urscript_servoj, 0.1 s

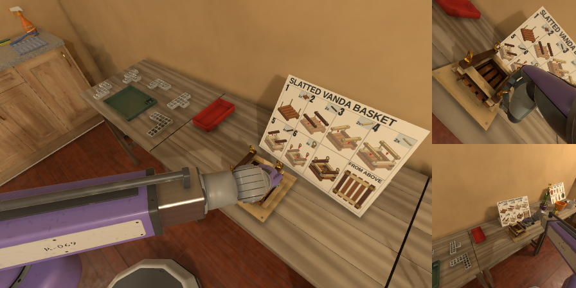R joints 42 78 64 31 -54 -57, 556 -332 880, -1 1 -100, 100 5 -1, 0, tips 15 43 102, 20 51 102, 7 32 72, -8 29 65, -17 31 58. Torso joints 697. Base. Camera 228 -480 1485, 51 45 -73, 54 -83 -14
servoj([0.7272, 1.3575, 0.064, 0.5433, -0.9505, -1.0016])
rq_move(255)
set_thumb([0.015, 0.043, 0.102])
set_index([0.020, 0.051, 0.102])
set_middle([0.007, 0.032, 0.072])
set_ring([-0.008, 0.029, 0.065])
set_little([-0.017, 0.031, 0.058])
set_torso([0.697])
set_base([0.000, 0.000, 0.0000])

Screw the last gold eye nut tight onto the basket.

servoj([0.6495, 1.3418, 0.030, 0.2126, -0.7232, -0.3550])
rq_move(254)
set_thumb([0.020, 0.059, 0.092])
set_index([0.023, 0.037, 0.090])
set_middle([0.007, 0.032, 0.071])
set_ring([-0.008, 0.029, 0.063])
set_little([-0.016, 0.031, 0.058])
set_base([0.000, 0.000, -0.0002])
